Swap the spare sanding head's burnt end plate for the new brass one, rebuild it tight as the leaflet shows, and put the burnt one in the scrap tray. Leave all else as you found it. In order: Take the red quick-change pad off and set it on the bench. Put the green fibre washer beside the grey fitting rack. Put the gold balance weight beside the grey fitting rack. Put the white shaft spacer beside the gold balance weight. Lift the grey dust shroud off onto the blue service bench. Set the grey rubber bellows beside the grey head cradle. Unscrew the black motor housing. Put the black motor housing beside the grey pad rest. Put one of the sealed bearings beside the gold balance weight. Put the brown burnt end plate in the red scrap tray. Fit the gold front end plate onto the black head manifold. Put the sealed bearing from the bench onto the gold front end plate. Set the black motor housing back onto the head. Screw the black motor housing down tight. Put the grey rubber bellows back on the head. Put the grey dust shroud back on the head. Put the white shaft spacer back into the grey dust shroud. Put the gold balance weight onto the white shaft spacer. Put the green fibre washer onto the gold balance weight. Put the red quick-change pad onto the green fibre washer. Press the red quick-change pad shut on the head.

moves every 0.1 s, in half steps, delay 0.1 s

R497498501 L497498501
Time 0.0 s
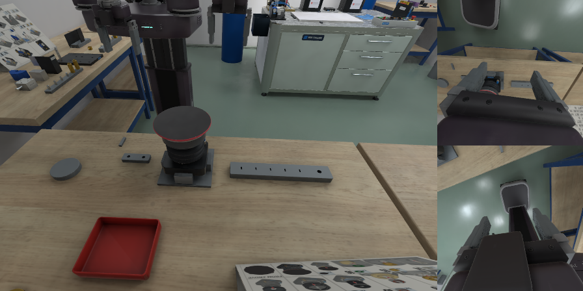C543 R421559429500600500402500517094e398444461 L508548421500600500598500483094e482437457

B503502504
B510506515
R500500500 B519512531
B528519546
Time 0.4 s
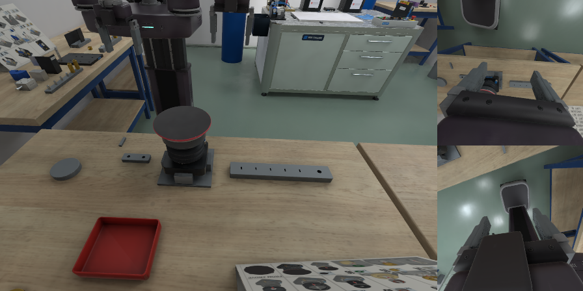C543 R423558427500600500401500514094e399444459 L511547421500600500599500486094e484437456

B536524557
B541528566
B544531571
B545532573
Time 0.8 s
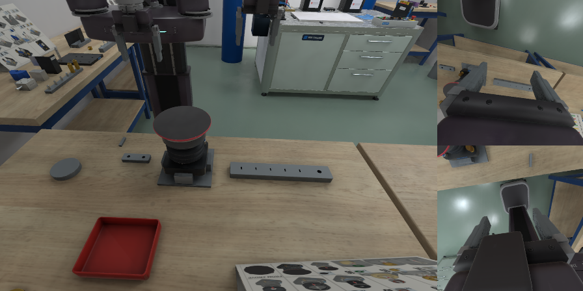C543 R445559410500600500400500497094e413444440 L532548419500600500600500503094e497437451

B543531571
B539528564
B534523555
L494496505 B527517543
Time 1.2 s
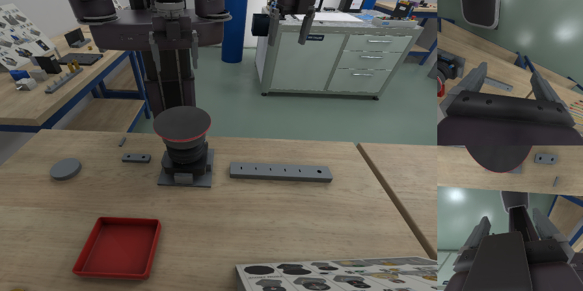C543 R473559397500600500403500477094e436444419 L557548423499600500597500523094e516437447

B518512529
B508506513
hold
hold
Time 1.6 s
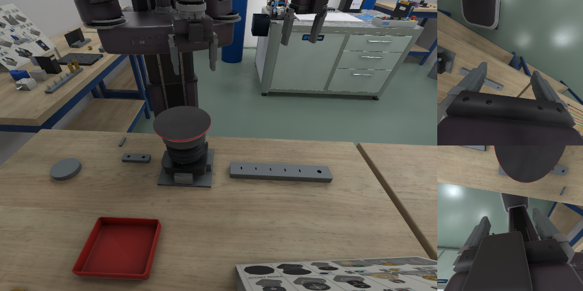C543 R483559393499600500405500470094e447444412 L565548426499600500595500530094e524437447

hold
hold
hold
hold
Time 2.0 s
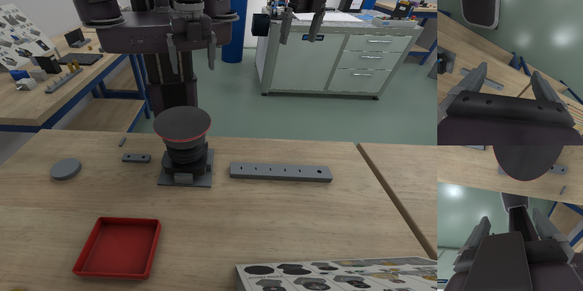C543 R483559394500600500405500470094e448444412 L564548427500600500595500530094e524437447

hold
hold
R491500495499492498500 L487502490500508500500
R486502485499484498496 L477506477498518501496
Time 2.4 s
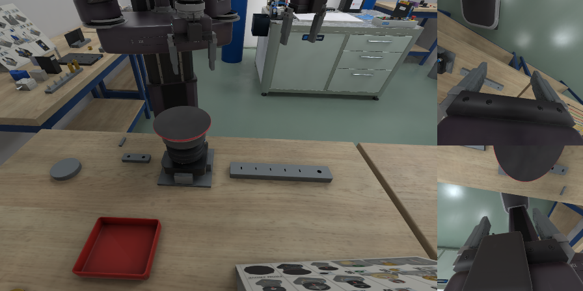C543 R483559394500600500405500470094e448444412 L564548426500600500596500529094e524437447

R480504478499478498500 L466512463498526501500
R473506472499472498494 L459514454496532501495
R469508471498468497500 L453516453496536501500
R469506471498468497500 L452514454497538502497
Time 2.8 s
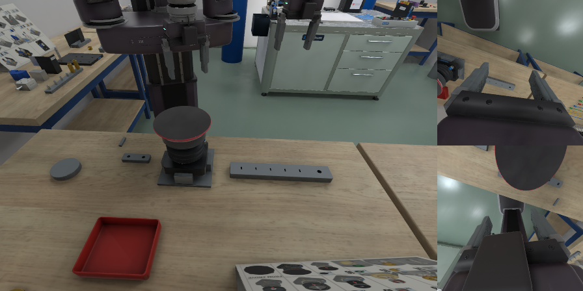C543 R479560389501600499412501453087e446444410 L557551418499600499600501509088e524438444

R469502471498468497500 L449514454495536504500
R471500469498468497495 L450514455495536504497
R472502471498468497500 L450516455497536502500
R473504472498468497497 L450518455494536502500
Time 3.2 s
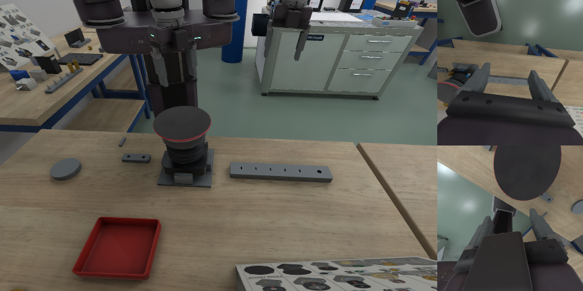C543 R473561382505600499426503433082e443444406 L547555408497600498598503482082e522439438

R472506474498468497500 L452520454494536502500
R472506474496468498497 L456518453495538504495
R475504474496470498500 L457514455495538504500
R476502473498470497500 L457512458495536504497
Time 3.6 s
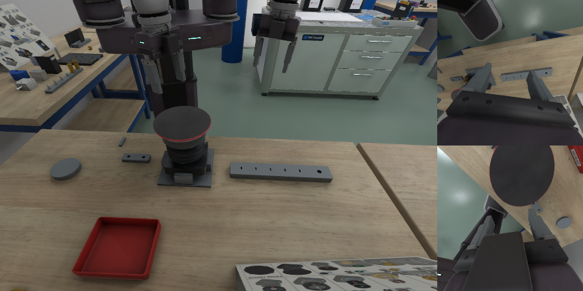C543 R467562376507600499444503417076e440445402 L537559398495600497590504456077e521442431

R475504471499468498500 L456510456496536501500
R472506471497468500495 L456510456496536501500
R471508472496468498500 L454512454495536504500
R470508475498468497497 L454514454495536504495
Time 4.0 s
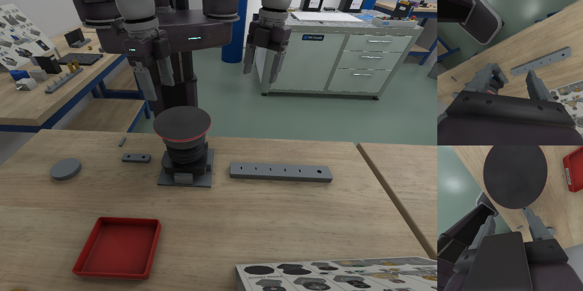C543 R462564369509600500464503407071e437446398 L529562389493600496575503434074e518444424

R472504474498468497500 L456514453495536504500
R472502474498468497497 L455516452495536504497
R473504472498468497500 L452516454495538504500
R473506472498468497497 L452518454494538502497
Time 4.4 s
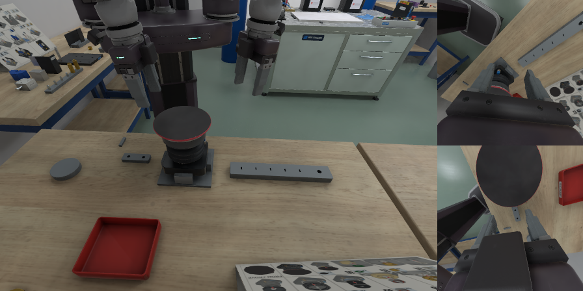C543 R457565364512599501485503401065e433447394 L520565380490599497558503419066e515448417

R475510474496470498500 L453518453494536502500
R479514476496470498500 L453518453497536502500
R486524478499474498500 L454516457497536502500
R494538479499480498500 L455520462495534504500
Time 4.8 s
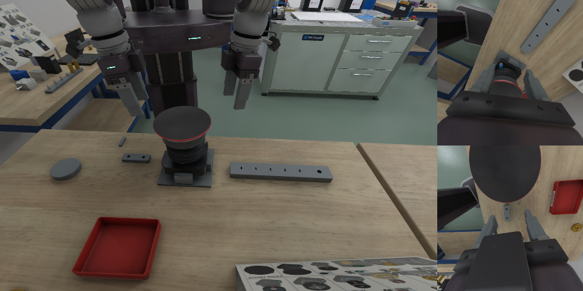C543 R452568358514599502511501401062e430450389 L509570368488599498531502405063e511454409

R506550485497488500500 L457536470495522504500
R518558494497496500503 L458548479498510501503
R517548499 L467544490497502500500
R510534500 L476532496497500500495
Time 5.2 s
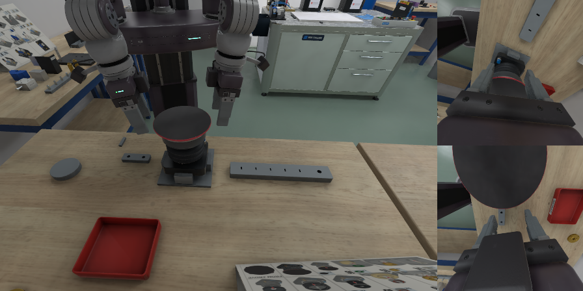C543 R454579354514599503518501402065e433458382 L500578362487599499517501401066e506461401

R504516502500502500496 L486516501
hold
L500500503
hold
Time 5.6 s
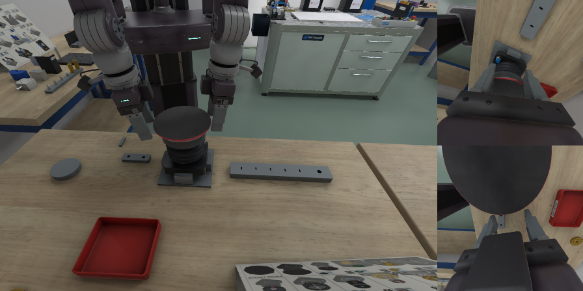C543 R455582354514599503517501402061e435462380 L498581362487599498517500402061e504464399

hold
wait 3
R500496503 L500496503
hold
R500498503
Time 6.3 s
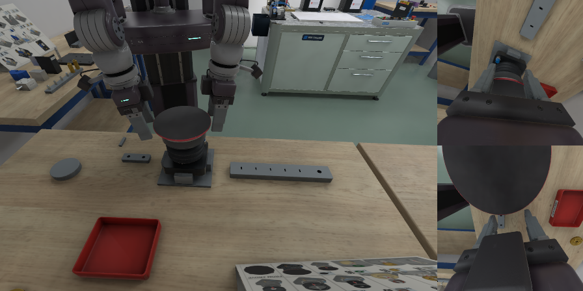C543 R455582354514599503517501402061e435462380 L498581362487599497517500402061e504464399

L500498503
R500498503
hold
R501496504 L497500502
R504496505498500501500
R504496505 L496502501
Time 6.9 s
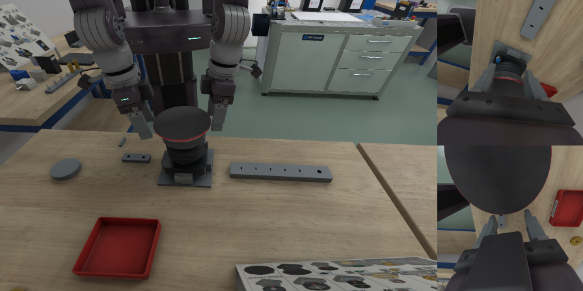C543 R455582355514599503517501401061e435462380 L498581362487599498517500402061e504464399

R502496503497498500500 L496502501
hold
R500498503500500500500 L497498502
hold
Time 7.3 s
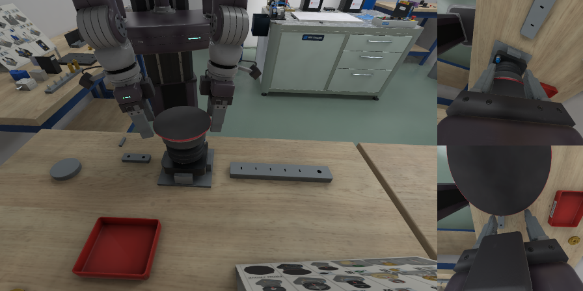C543 R455581355514599502518499402061e435461381 L497582362487599498517500402061e504465399

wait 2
R501500502 L496500501
R502500503
R505498504 L494500499
L493498501
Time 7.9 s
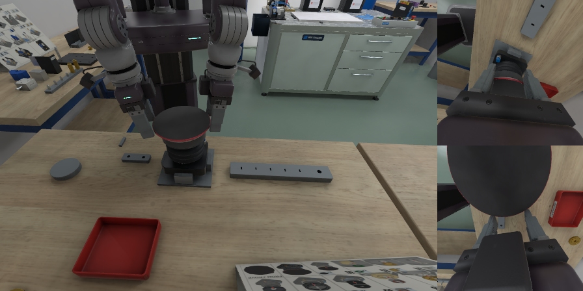C543 R456581355513599502518500402061e435461381 L497582362487599498517500401061e504465399

R501498502 L492498499
R502498503
hold
hold
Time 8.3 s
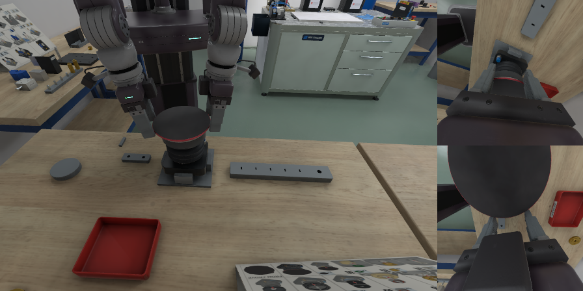C543 R456581355513599502517500401061e436461381 L497582362487599498517500401061e503465399

hold
L492498499
R502496503
L490496497
R502494503 L490494497
hold
R504492502 L492492499
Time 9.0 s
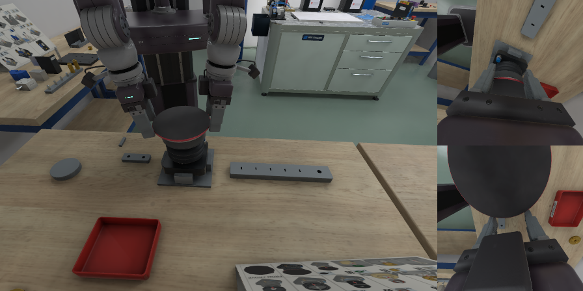C543 R456581355513599502517500401061e436461381 L496582362487599498517500401061e503464399

R504490502
hold
L492496499500498503500
hold
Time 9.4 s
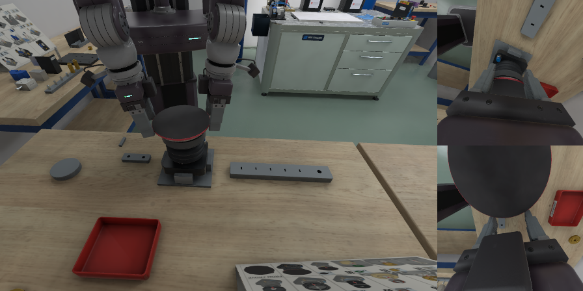C543 R456581355513599502517500401061e436461381 L496581362488599498517500401061e503464399

hold
hold
R504490502 L493490498
R504476502 L493476498
R506460501 L493460498
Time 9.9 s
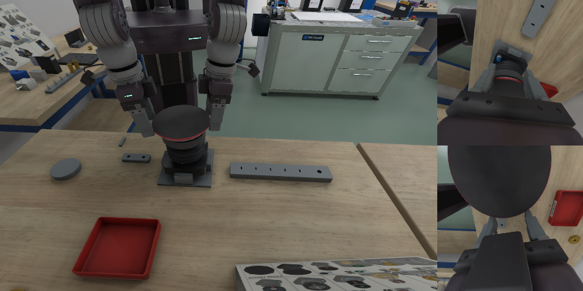C543 R456580355513599502517500401061e436460381 L496580362487599498517500402061e503464399

R510448500 L496448495
R521450491 L509450488
R536466477 L525466473
R547482466 L539484462
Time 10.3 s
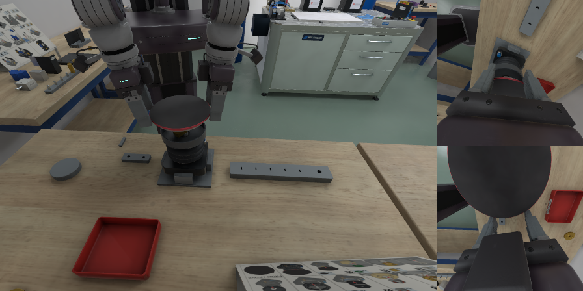C543 R457572354513599502517500401061e434454385 L497573362487599498517500402061e504458403

R550492461 L545494457
R549496462 L546496459
R546498464 L549496462
R543496464 L549496465
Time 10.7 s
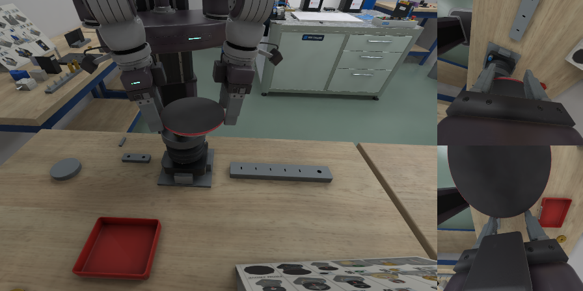C543 R465569347512599502517500401061e438457382 L505570354487599498517501402061e509461400

R542496462 L550496463
R545496463 L547498463
R550498463 L543500461
R553498464 L540500461
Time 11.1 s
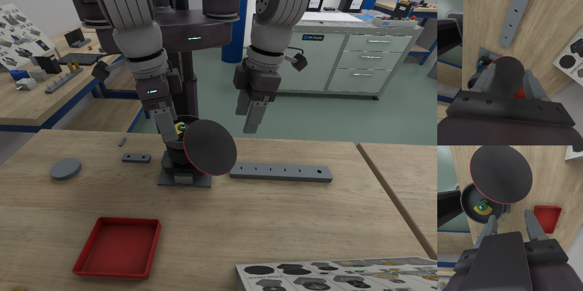C543 R476569338513599502518500402061e443463378 L517569345486599498518501402061e515466397

R553500464 L538498460
R553500464 L539498462
R551500465 L537500463
R547510469 L531510465
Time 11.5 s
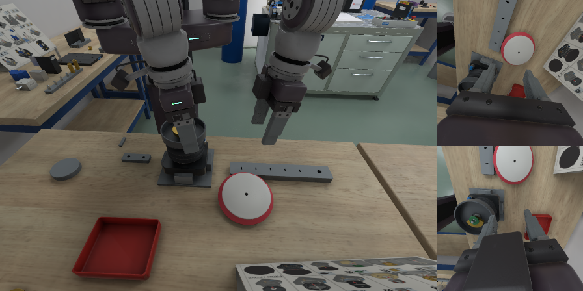C543 R487569329513599502518500402061e449470375 L526570336486599498518501402061e520472392

R539528475 L525528473
R531544484 L514544482
R519554492 L503554490
R513558497 L496558495
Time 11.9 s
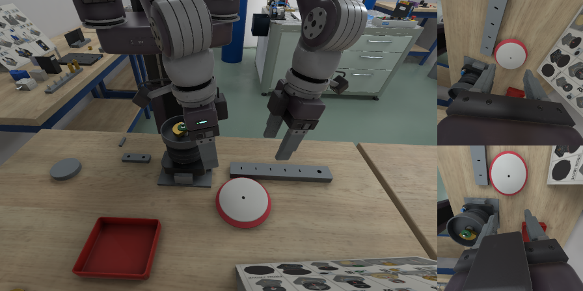C543 R496575324513599503518500402061e454481371 L532575330486599498518501402061e523482388

R510558500 L495558496
R510558500 L495556496
R512558499 L495556496
R512558499 L495558496
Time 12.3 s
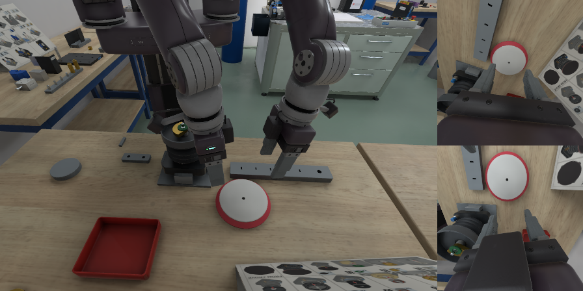C543 R499587323513599502518500402061e457492369 L531588328486599498518501402061e523492385

R512558499 L495558496
R510560500 L496558495
R510560500 L496558495
R513556500 L496554498
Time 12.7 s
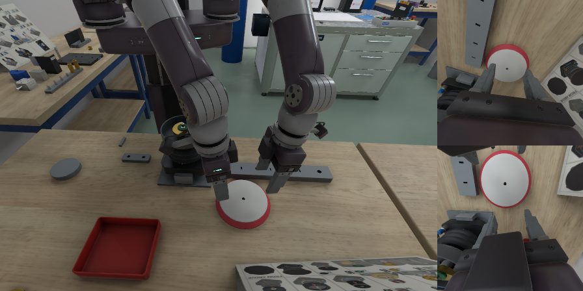C543 R502599322513599502518500402061e460505367 L531599327486599498518501402061e523503383

R513550500 L496550498
R510540500 L495540496
R508532501 L493530498
R504520502 L493518501
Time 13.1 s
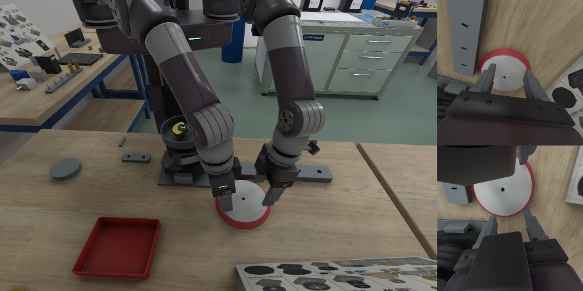C543 R505611322513599502518500402061e461519368 L530612326486599498518501402061e523515382

R501506502
hold
R498498504
hold
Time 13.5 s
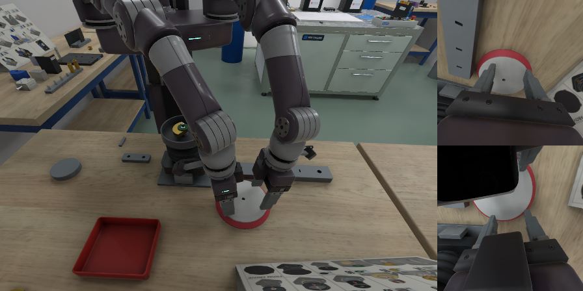C543 R506614321513599502518500402061e461524369 L529614326486599498518500402061e522517382

R495498504500500500505 L501498502499500498505
R488498504500502503500 L507498502500502497500
R484498505499504506497 L511498504501504494497
R484498505 L512498506501504494500
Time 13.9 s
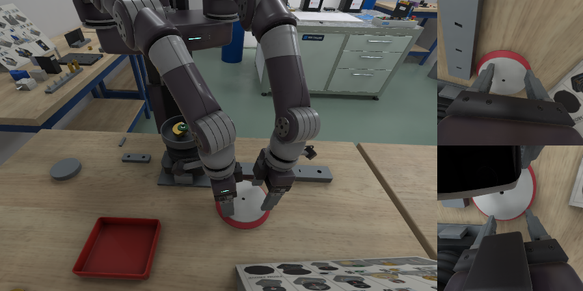C543 R506614322513599502517500402066e461523368 L530615326487599498518500402066e523518382

R485498507499502506505 L511498507499502496504
R485498507499504506500 L511498504499502496500
R485496507499504506500 L511496504501504494500
R485498507 L511496504501504494500
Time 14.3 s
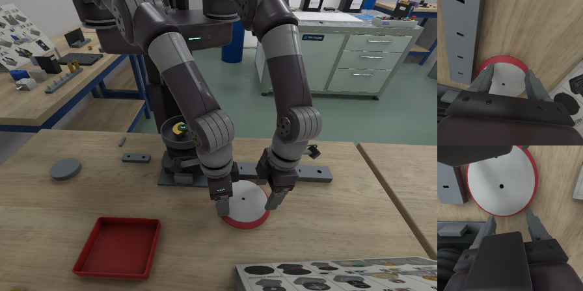C543 R503615322509600501515500401067e461521368 L533615326490600498515499401067e523517382

R487500505499502506500 L511498504501504494500
R485498504499504506503 L511500504501504494504
R485498504499504506500 L511500504501502494500
R488502504 L511502504501502494500
